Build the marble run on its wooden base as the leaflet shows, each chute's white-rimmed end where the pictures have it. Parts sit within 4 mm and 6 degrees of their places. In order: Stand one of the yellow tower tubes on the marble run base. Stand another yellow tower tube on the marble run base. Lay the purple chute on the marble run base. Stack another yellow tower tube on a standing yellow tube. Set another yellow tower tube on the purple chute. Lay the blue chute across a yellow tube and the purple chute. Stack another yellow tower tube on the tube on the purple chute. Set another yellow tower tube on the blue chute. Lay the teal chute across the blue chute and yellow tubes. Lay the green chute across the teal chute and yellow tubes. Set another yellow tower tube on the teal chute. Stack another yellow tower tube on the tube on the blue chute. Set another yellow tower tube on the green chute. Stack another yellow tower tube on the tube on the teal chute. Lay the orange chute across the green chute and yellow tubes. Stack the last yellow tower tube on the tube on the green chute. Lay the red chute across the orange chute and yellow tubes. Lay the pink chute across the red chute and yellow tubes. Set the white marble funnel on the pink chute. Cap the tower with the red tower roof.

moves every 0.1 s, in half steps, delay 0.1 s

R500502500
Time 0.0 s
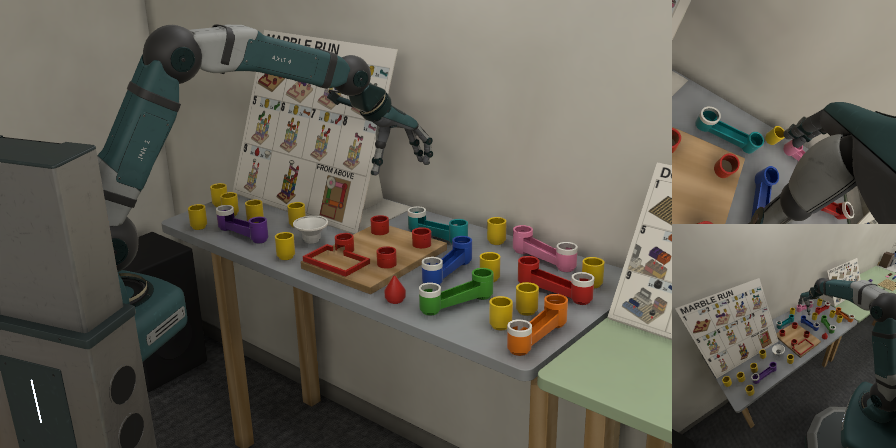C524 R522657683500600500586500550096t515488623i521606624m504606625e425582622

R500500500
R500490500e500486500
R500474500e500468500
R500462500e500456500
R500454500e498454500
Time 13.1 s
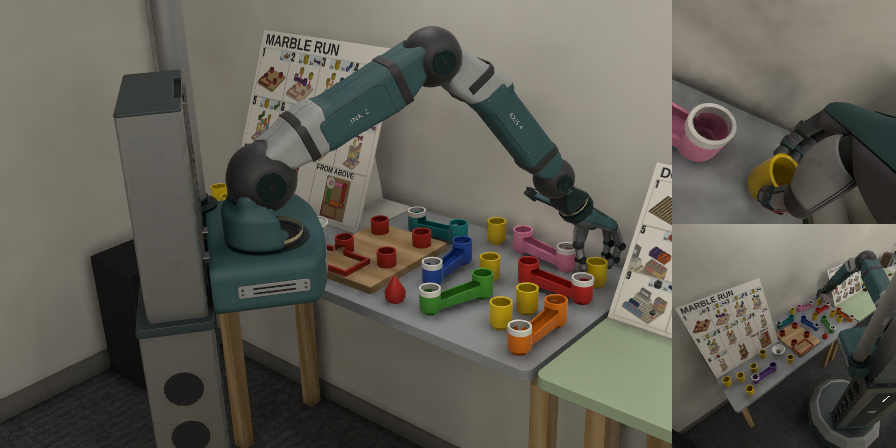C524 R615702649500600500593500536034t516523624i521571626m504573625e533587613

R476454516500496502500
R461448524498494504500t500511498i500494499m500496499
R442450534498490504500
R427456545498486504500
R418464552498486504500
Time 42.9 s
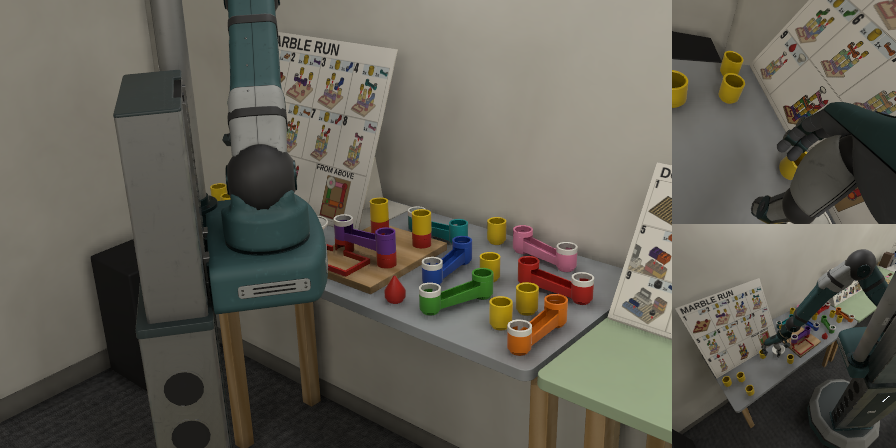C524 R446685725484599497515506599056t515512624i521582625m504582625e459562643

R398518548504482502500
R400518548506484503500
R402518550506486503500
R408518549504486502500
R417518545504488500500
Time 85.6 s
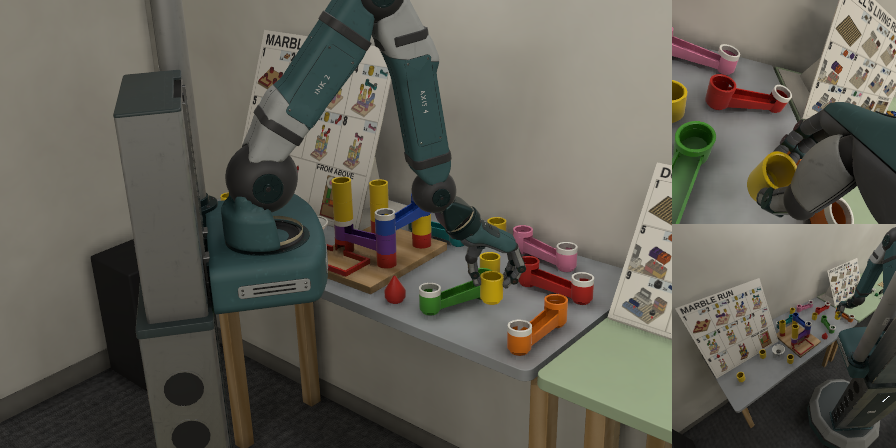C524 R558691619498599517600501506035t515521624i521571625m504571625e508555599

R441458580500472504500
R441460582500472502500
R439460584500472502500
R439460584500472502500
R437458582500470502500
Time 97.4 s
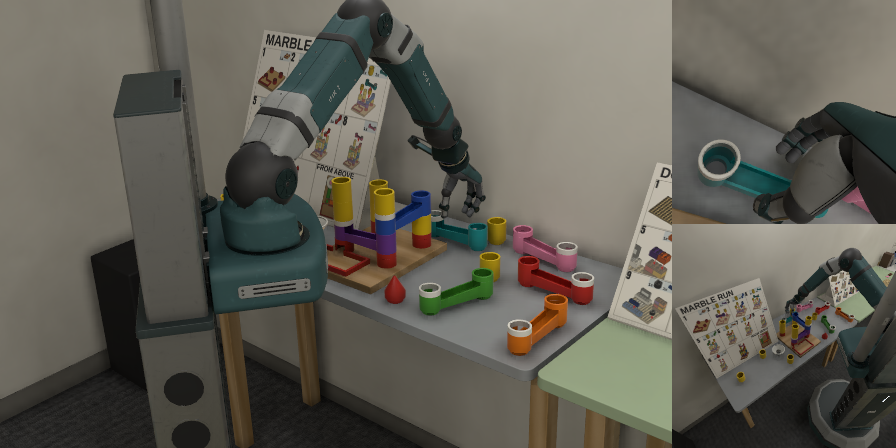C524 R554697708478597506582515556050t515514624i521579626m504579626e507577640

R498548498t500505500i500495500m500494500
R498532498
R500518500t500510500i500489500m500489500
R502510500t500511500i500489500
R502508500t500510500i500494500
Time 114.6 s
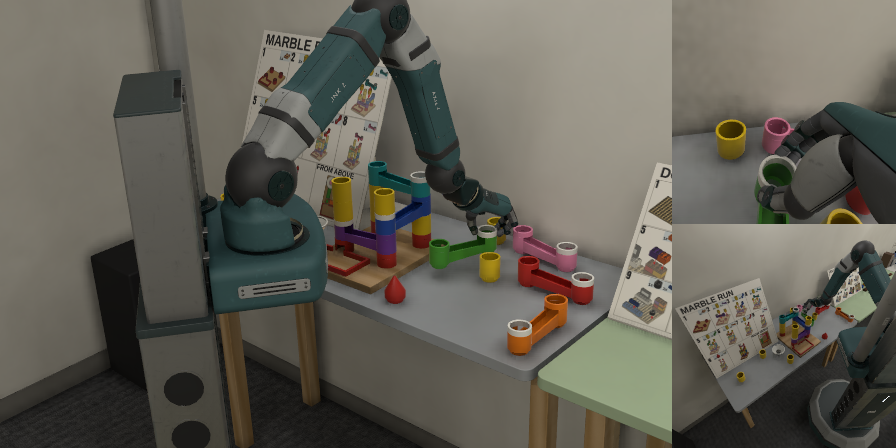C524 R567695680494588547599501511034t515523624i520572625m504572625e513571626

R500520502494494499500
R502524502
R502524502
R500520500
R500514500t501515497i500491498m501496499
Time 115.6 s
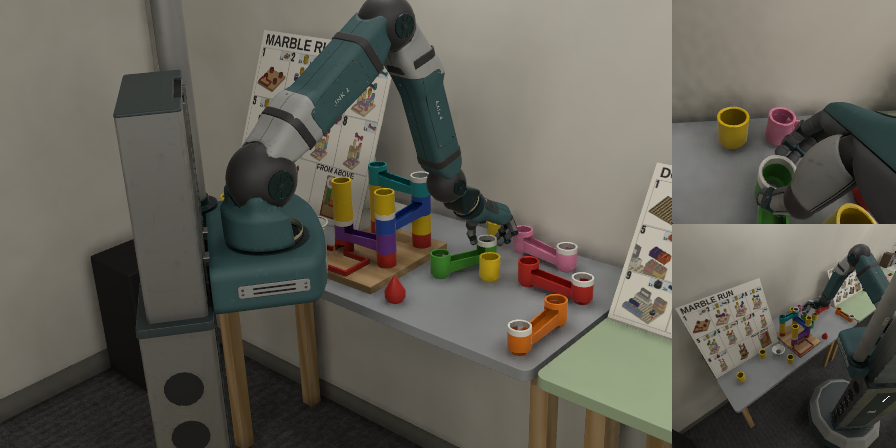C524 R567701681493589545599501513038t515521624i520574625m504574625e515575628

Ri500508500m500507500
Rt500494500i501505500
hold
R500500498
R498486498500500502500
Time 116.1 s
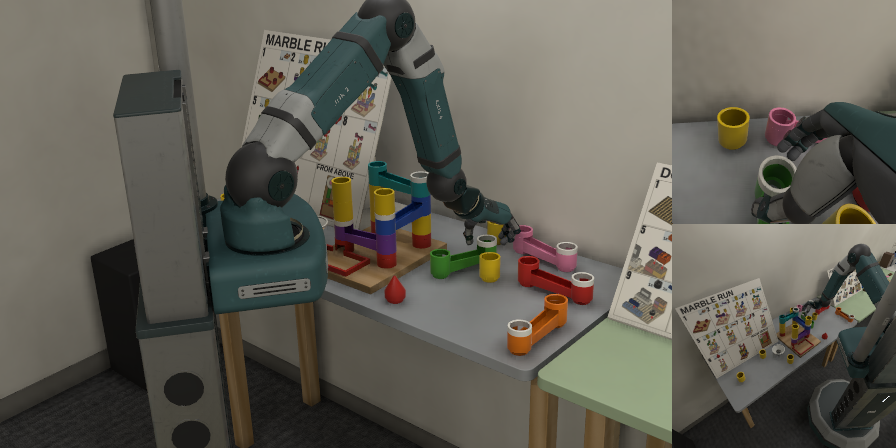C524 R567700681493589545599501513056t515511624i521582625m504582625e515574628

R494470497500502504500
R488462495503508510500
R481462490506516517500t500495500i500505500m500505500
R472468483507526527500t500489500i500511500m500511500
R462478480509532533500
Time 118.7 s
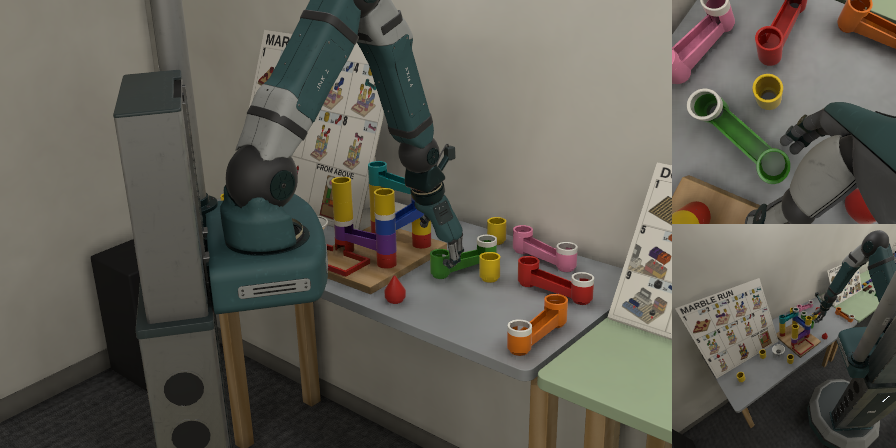C524 R540695665486574566551563441078t515500624i521593625m504593625e502559622

R502528500
R500520500
R495510508502502500500
R490504515502506502500
R490502519504512504500
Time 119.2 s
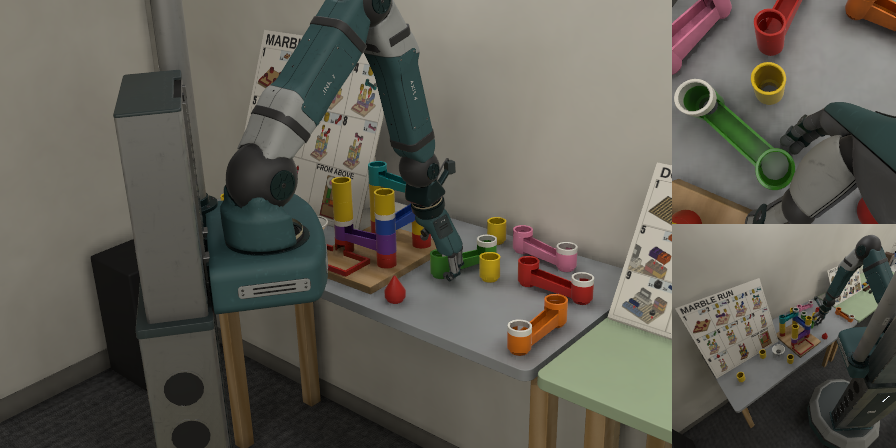C524 R540701666486573566551563441078t515500624i521593625m504593625e505563625

R490502517504516504500
R492504515504516504500
R495504512504512502500
R499504506502506500500
hold
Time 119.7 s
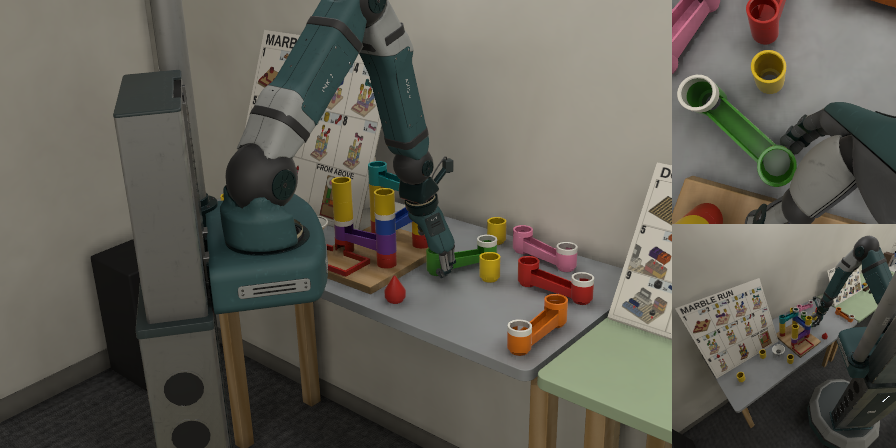C524 R538701670492571570541566438078t515500624i521593625m504593625e504564627

R500504498500502500500
hold
hold
hold
R500484500
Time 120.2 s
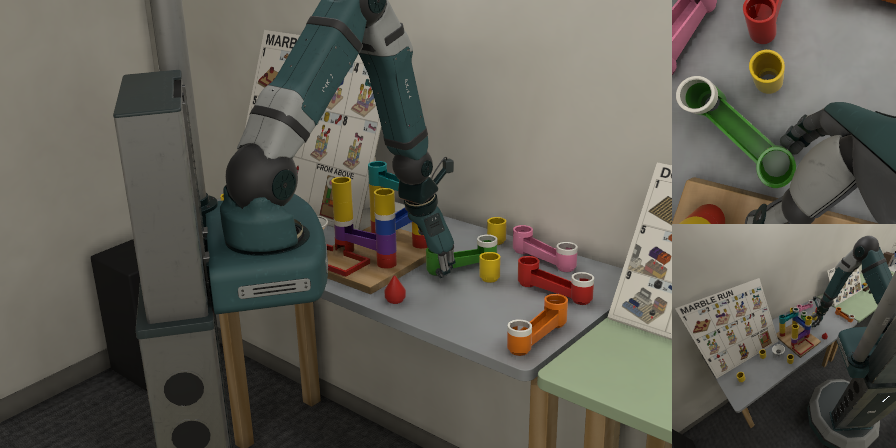C524 R538701670493571570540567437078t515500624i521593625m504593625e504564627

R500462500500496498500
R502446496501480490500
R505440494500462482500t500506500i500494500m500494500
R507444495499448474500t500502500i500498500m500499500
R510452497497440468500t500509500i500494500m500497500
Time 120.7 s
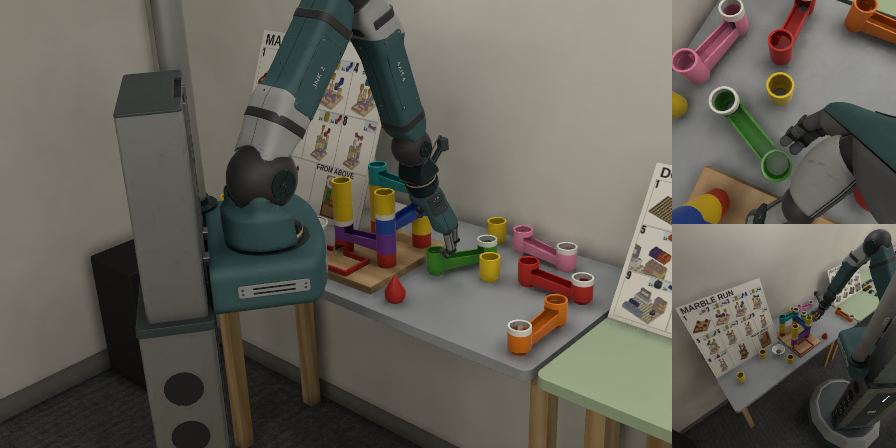C524 R538688669486572569557562447073t515503624i521590625m504591625e498556621

R523470507496438463500t500505500i500495500m500495500
R540486518492440461500
R557504528490442461500t500504500i500495500m500495500
R569516535488444459500t500501500i500499500m500500501
R573526536488450461500t501510500i500493500m500497500
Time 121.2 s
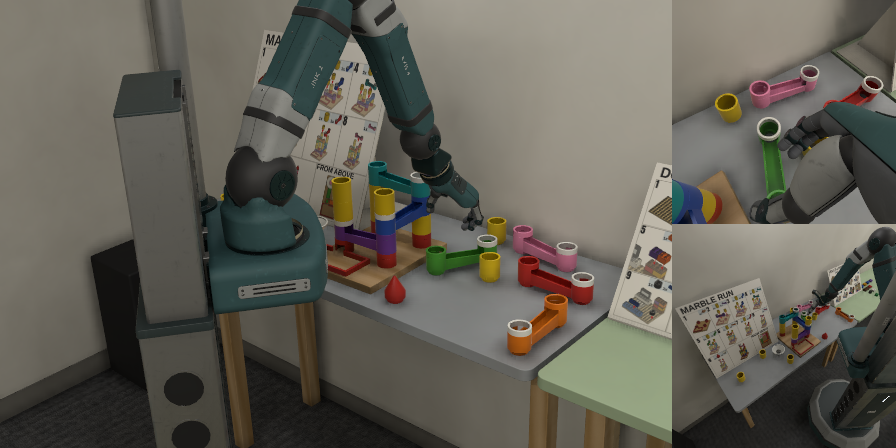C524 R546682672478581555591536482062t515509624i521585625m504586625e498554617

R571530534488456463500t500502500i500499500m500497500
R564532525487464468500t500507500i500495500
R554530518489472473500t500497500i500502500
R541526512492480479500
R529520509496486485500
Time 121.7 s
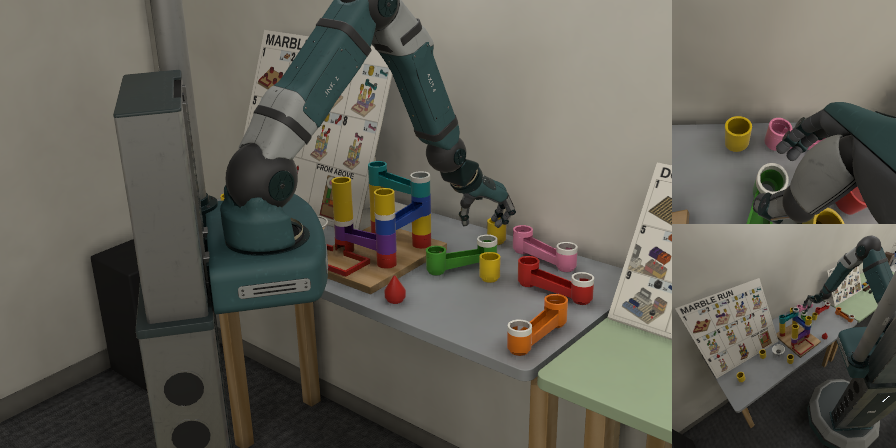C524 R565690680489592537598504519053t515514625i521581625m504582625e508565624

R515512506t500498500
R506506501500498498500
hold
hold
R498520498
R496536498500500500500
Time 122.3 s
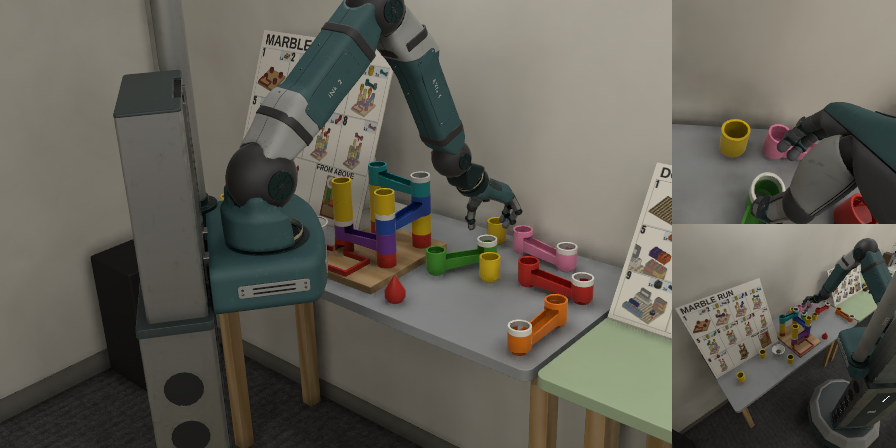C524 R568691681492593535597500523056t515511625i521582625m504582625e511568625

R498544498
R500540498t500504500i500496500m500496500
R498530498t500506500m500498500
R498518500t500504500i500496500m500496500
R500512500t500502500i500496500m500496500
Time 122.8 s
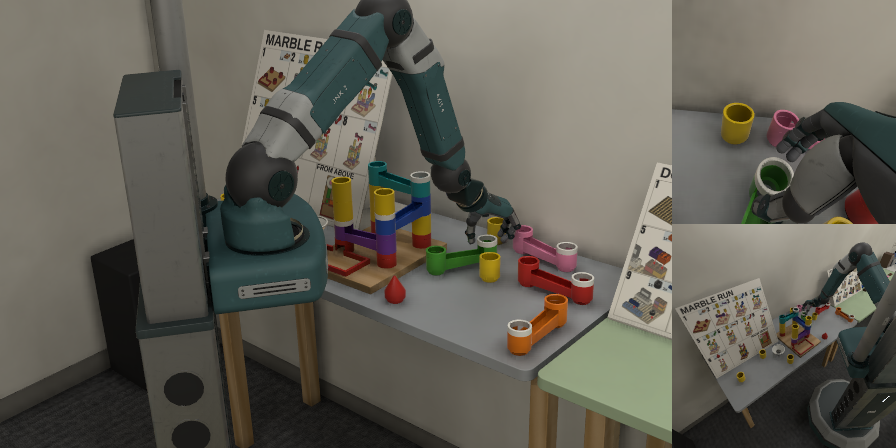C524 R567699680491593534597500523053t515513625i521581625m504581625e514573628

Rt500506499i500495499
R500506498t500504500i500496500m500496500
R500506500t500504500i500495500m500495500
R500506500t500503500m500495500
Rt500504500i500496500m500495500
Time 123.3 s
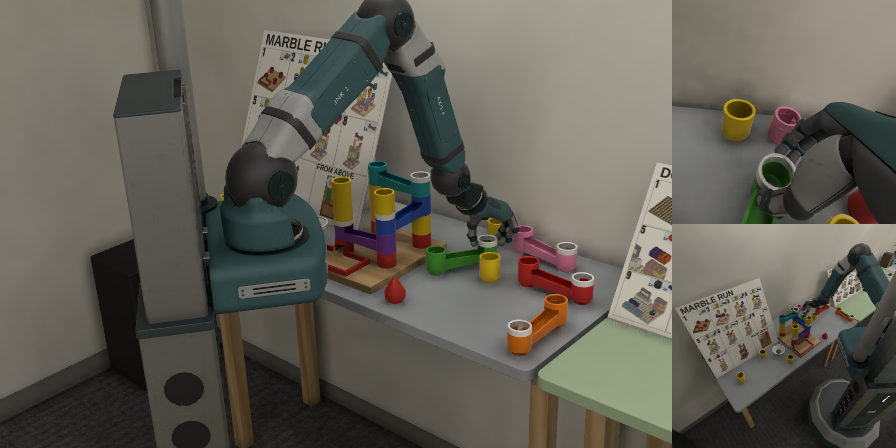C524 R567701680492593535597500523040t516520624i521574625m504575625e515574628

Rt500506499m500499500
Rt501514497i500492498m500497499
R500502500t501521495i499488497m500495498
R500484502
R498462504t502521495i499486497m500493498
R493436507500498500500t502520495
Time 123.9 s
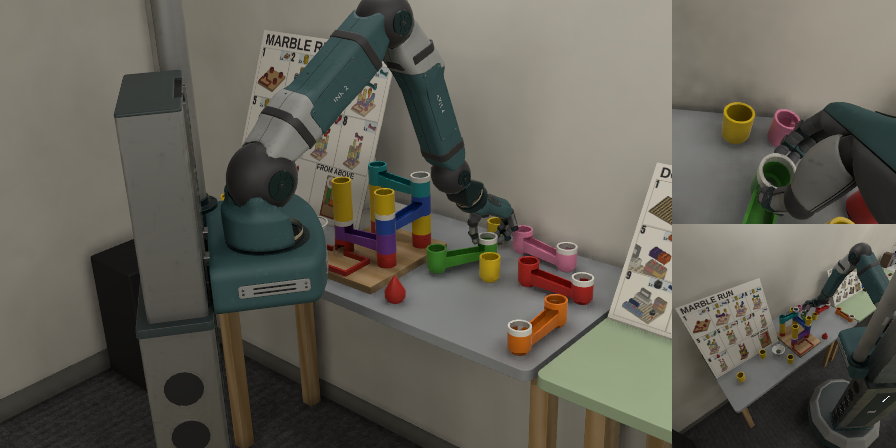C524 R567698681492593535597500523035t515522624i521572625m504572625e514573628

R488418515500496500500
R484404522500494500500t502519495i500487497
R477400526500492500500
R473398527498492500500t502518496i500488497m500494498
R469398529498490502500t502517496
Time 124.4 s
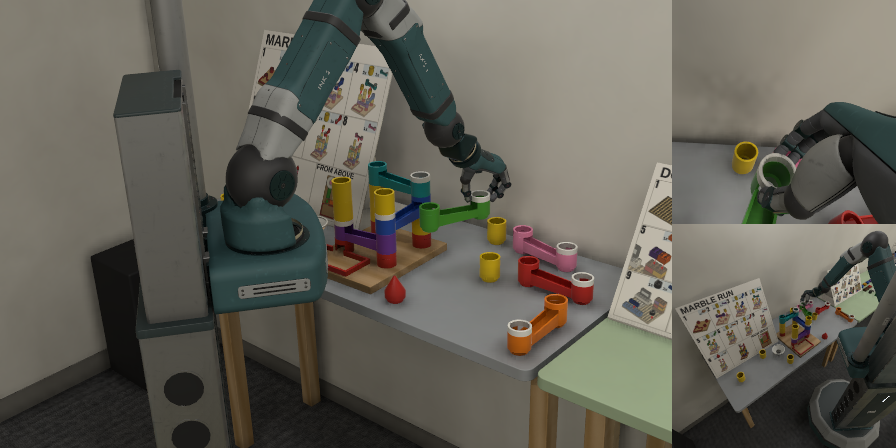C524 R563674685491593534596499528035t515522624i521572625m504572625e503559621

R460402532498490502500
R452410535498488502500i499489498m500495499
R437428546498484502500t502516497
R424444554498482504500
R413466559498480504500
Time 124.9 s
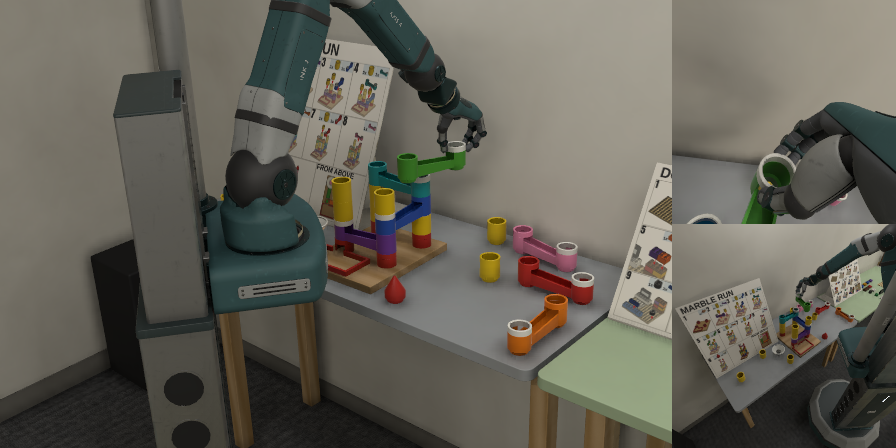C524 R550650694486594531592501539035t515522624i521572625m504572625e487548613

R405482562500478502500
R401492564500478502500t502514497i500491498m501496499
R401498562500478502500t502513497
R407500559502480500500i500492498
R416504549502482500500t502512497
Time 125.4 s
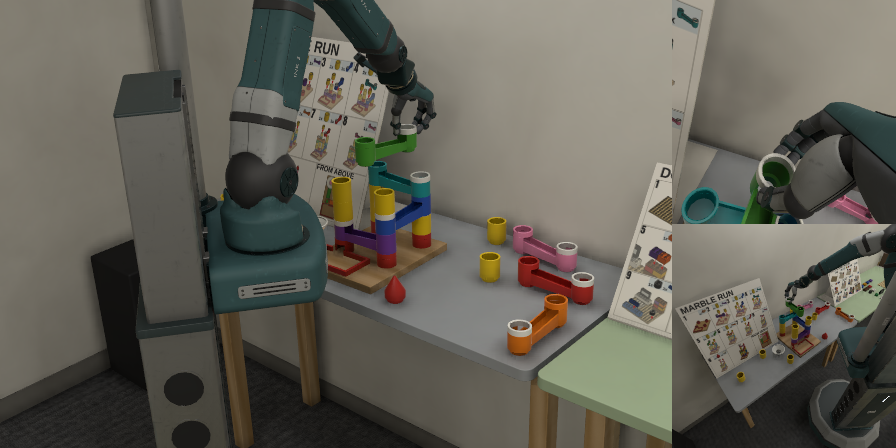C524 R526646709479594527582503557035t515522624i521572625m504571625e479546614

R432518537502486500500
R449532527502490500500t502514497i499491498
R468536515500494500500t501517497i499489498m500495499
R483532508500496500500t501518496i499488498
R492522501
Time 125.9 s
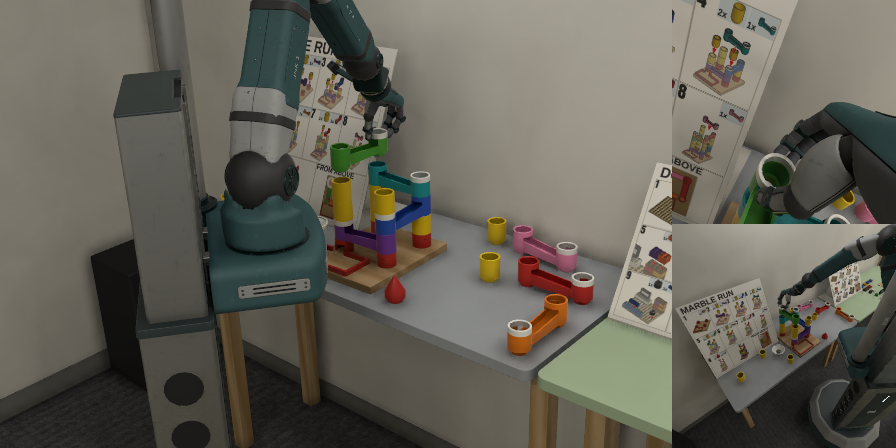C524 R513651716476594525576502565035t516522624i521572625m504571625e477548618

Rm500495498
Rt502515496i499490497
Rt502514497i499491498m500496498
Rt502513497m500496499
R500508500t502515497
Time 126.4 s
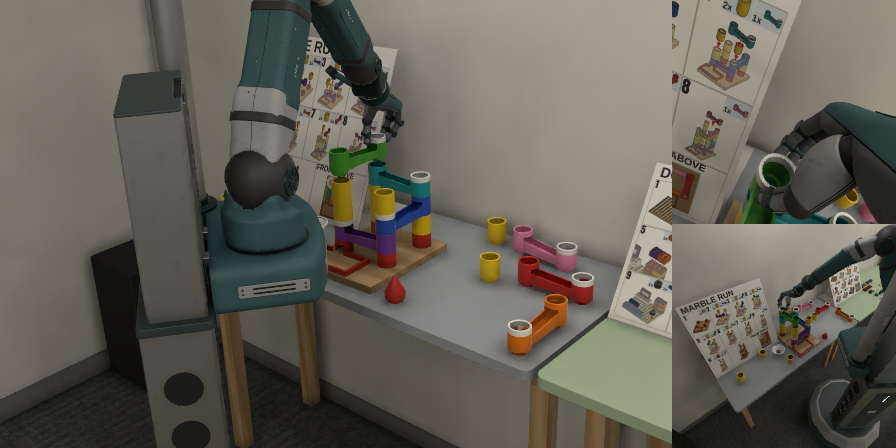C524 R512652717476594525576502565035t516522624i521572625m504571625e477548620

R500514498t502517497i500489498
R500518498498502502500m500495499
R502520498
R502520500500500500500t501515497
R500518500t501510498i500493499m500497499
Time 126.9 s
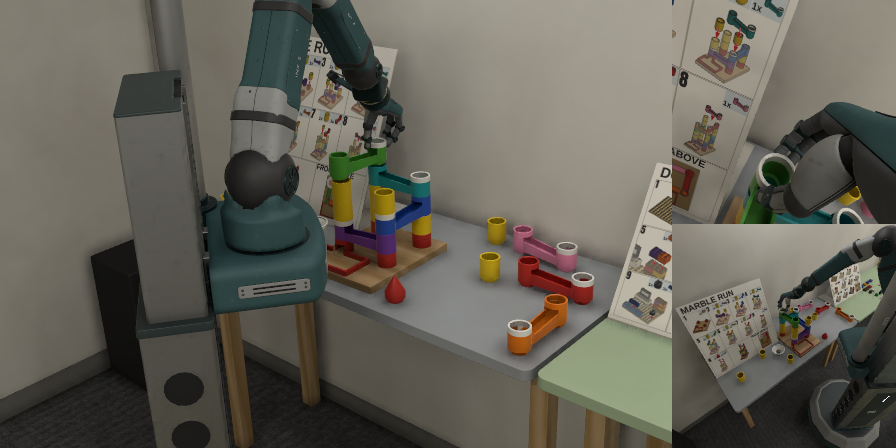C524 R512656716476594525576503565035t516522625i521572625m504571625e478549621

R498512500t500504500i500498500m500499500
Rt500499500i500501500m500501500
R500506498t500497500i500503500m500503500
Rt500495500i500505500m500505500
Rt499489499i500510499m500511499
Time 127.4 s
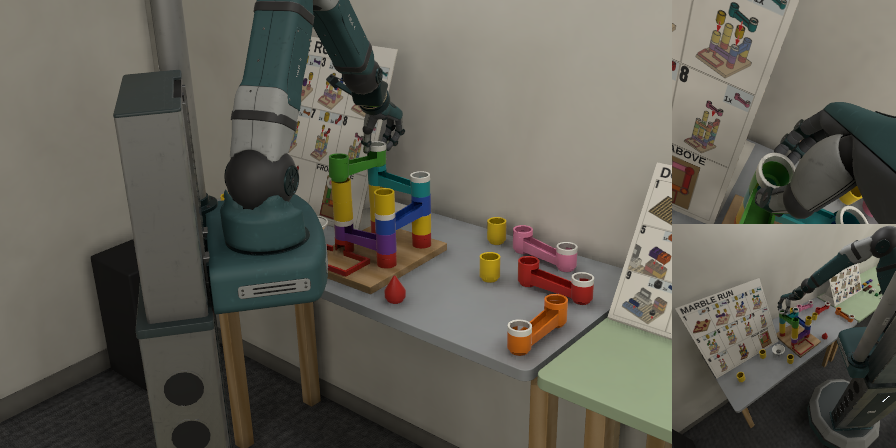C524 R512657716476594525576502565040t516520625i521575626m504574625e478550622

Rt499491500i500507500m500508500
Rt499494500
Rt500499500
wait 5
R502500500502500498500t500498500i500502500m500502500
R504496500504500498500
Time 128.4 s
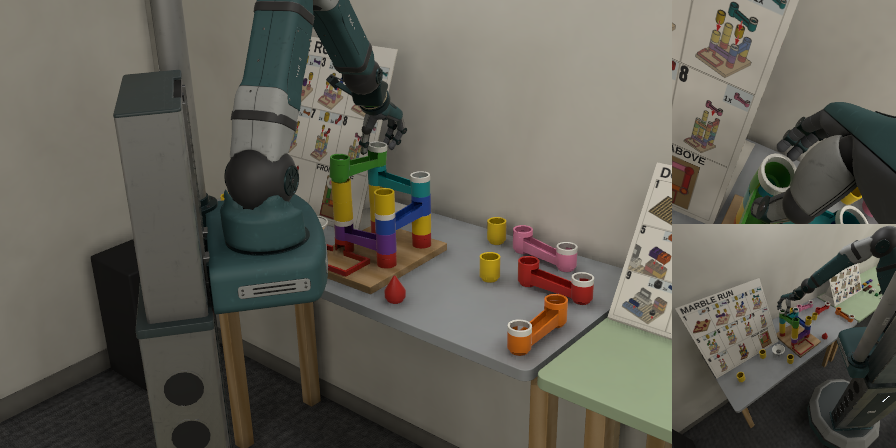C524 R512657716476594525576502565056t515511624i521583626m504582625e478550622

R504498500504502498500
hold
hold
hold
Rt500505500i500496500m500495500
R500506500t500511500i500490500m500489500
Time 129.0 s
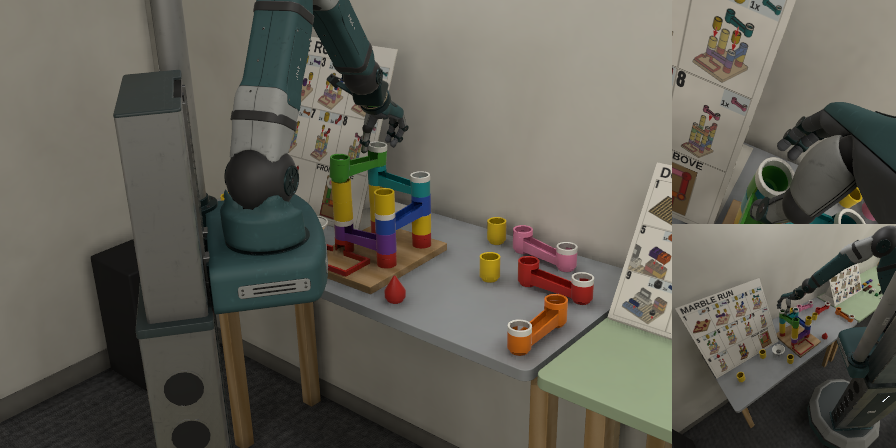C524 R513656716477593527577500564060t515510624i521584626m504584625e478549622

R500508500t500512500i500489500m500488500
Rt500507500m500493500
R500506498t500505499i500496499m501498499
R500506498t501512498i499492498m501496499
R500506500t501519495i499488497m500493498
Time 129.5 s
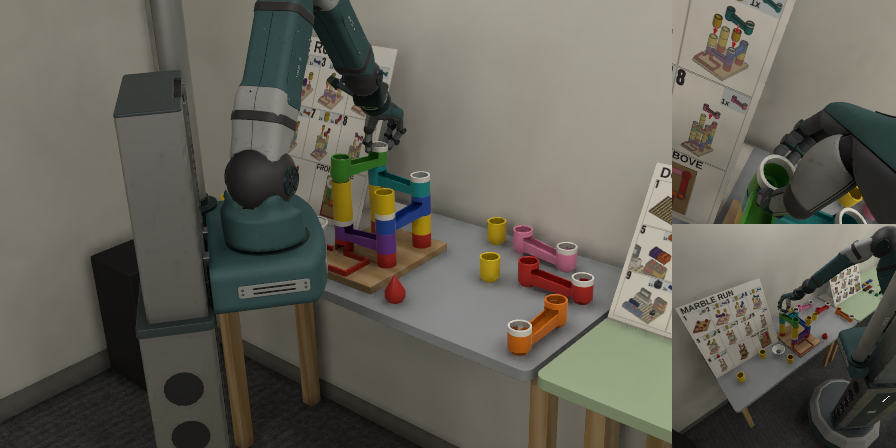C524 R513657716477593527577500564038t515521624i521573625m504573625e478550622

Rt501519495i499488497m500493498
Rt501520495i500487497m500492498
Ri500486497
hold
R500500500i499487497
R500494500
R500488500
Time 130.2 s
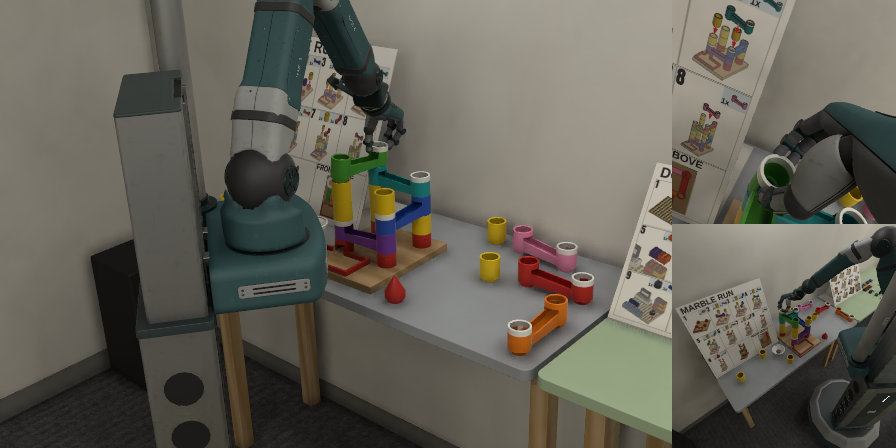C524 R513657716477593527577500564035t515522624i522572625m504571625e478550622

R500484500
R500486500
R500492500
R500498500
hold
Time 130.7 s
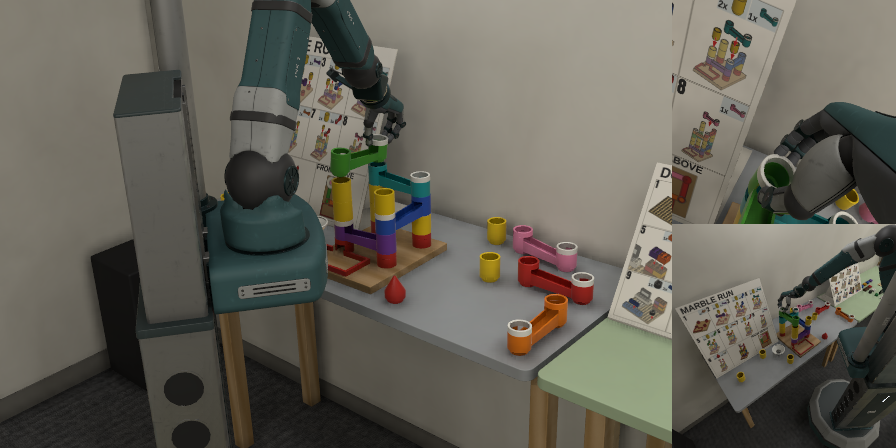C524 R513653716477593528577500564035t515522624i521572625m504572625e477548620

Rt502519495i500488497m500493498
hold
hold
R500506498496498500500
R500508498494496499500
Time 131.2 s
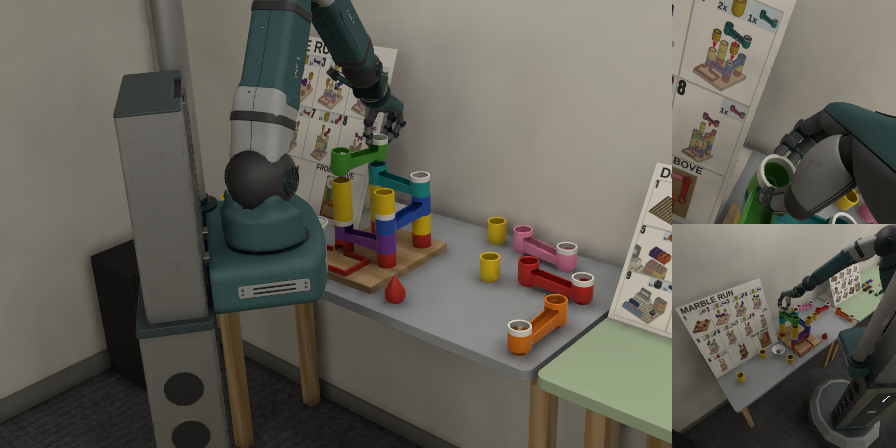C524 R513653716477593527576500564035t515522624i522572625m504571625e477548620

R500510500
R500512500
R500514498
R500516498
R500518500
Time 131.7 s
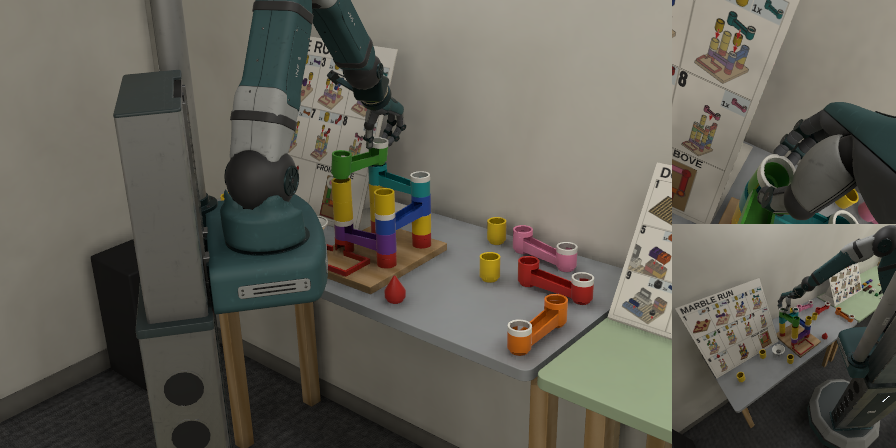C524 R513655716477594525576501566035t515522624i522572625m504571625e478549621

R500518500t502514497i499491499m500495499
R500512500t501505500i500497500m500498500
R500508500t500499500i500501500m500501500
Rt499497500i500503500m500503500
Rt499496500i500505500m500506500
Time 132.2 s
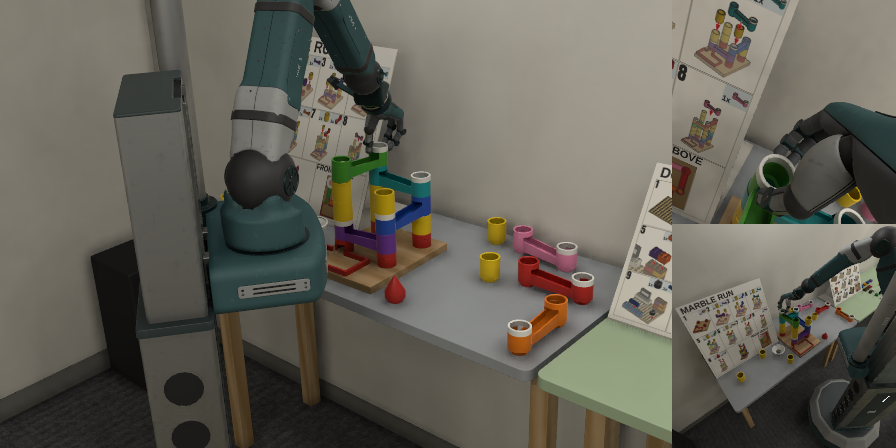C524 R513657716477594525576501566037t515520624i522573625m503572625e479550622

Rt500490500i500509500m500510500
Rt500492500
hold
hold
R502494498m501500500
